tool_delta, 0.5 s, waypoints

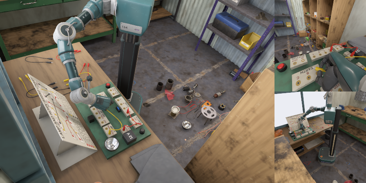R -55 953 751, 10 85 52, 99 -1 -17, 1, tips 18 34 106, 19 56 108, 7 45 65, -10 42 57, -21 41 52. Base. Camera 1791, 10 74 67, 99 -14 0

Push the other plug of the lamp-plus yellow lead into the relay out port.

R512505439504449487499t500504498i501495497m500500499r500501500l500501500
